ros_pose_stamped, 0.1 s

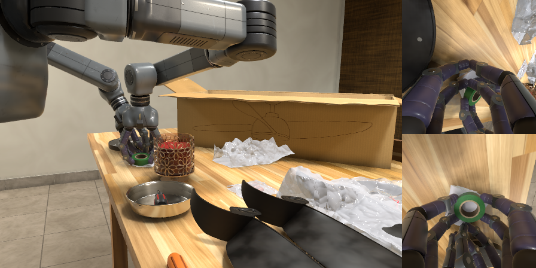R 518 -74 25, 13 9 -99, -54 84 1, 40, tips 22 -28 175, 22 31 175, -22 30 175, -22 -28 175. L 590 -53 31, -4 -60 -80, -14 -79 60, 0, tips 22 6 175, 22 -7 175, -22 -8 175, -22 5 175. Camera -379 -660 296, 91 38 -18, 39 -92 0
right_pose: {position: {x: 0.5182, y: -0.0745, z: 0.0250}, orientation: {x: -0.282, y: 0.956, z: 0.027, w: 0.077}}
right_gripper: {position: 0.0404}
right_thumb: {thumb_x: 0.0222, thumb_y: -0.0285, thumb_z: 0.1752}
right_index: {index_x: 0.0221, index_y: 0.0311, index_z: 0.1755}
right_middle: {middle_x: -0.0221, middle_y: 0.0303, middle_z: 0.1753}
right_ring: {ring_x: -0.0221, ring_y: -0.0282, ring_z: 0.1754}
left_pose: {position: {x: 0.5901, y: -0.0534, z: 0.0315}, orientation: {x: 0.946, y: -0.073, z: 0.002, w: 0.316}}
left_gripper: {position: 0.0000}
left_thumb: {thumb_x: 0.0221, thumb_y: 0.0064, thumb_z: 0.1747}
left_index: {index_x: 0.0221, index_y: -0.0070, index_z: 0.1752}
left_middle: {middle_x: -0.0221, middle_y: -0.0083, middle_z: 0.1748}
left_ring: {ring_x: -0.0221, ring_y: 0.0050, ring_z: 0.1751}

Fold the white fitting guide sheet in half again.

right_pose: {position: {x: 0.5184, y: -0.0743, z: 0.0246}, orientation: {x: -0.282, y: 0.956, z: 0.027, w: 0.077}}
right_gripper: {position: 0.0259}
right_thumb: {thumb_x: 0.0213, thumb_y: -0.0136, thumb_z: 0.1704}
right_index: {index_x: 0.0241, index_y: 0.0081, index_z: 0.1685}
right_middle: {middle_x: -0.0201, middle_y: 0.0104, middle_z: 0.1695}
right_ring: {ring_x: -0.0221, ring_y: -0.0073, ring_z: 0.1684}
left_pose: {position: {x: 0.5894, y: -0.0541, z: 0.0238}, orientation: {x: 0.946, y: -0.073, z: 0.002, w: 0.316}}
left_gripper: {position: 0.0002}
left_thumb: {thumb_x: 0.0221, thumb_y: -0.0071, thumb_z: 0.1679}
left_index: {index_x: 0.0221, index_y: 0.0150, index_z: 0.1652}
left_middle: {middle_x: -0.0221, middle_y: 0.0109, middle_z: 0.1656}
left_ring: {ring_x: -0.0221, ring_y: -0.0152, ring_z: 0.1644}
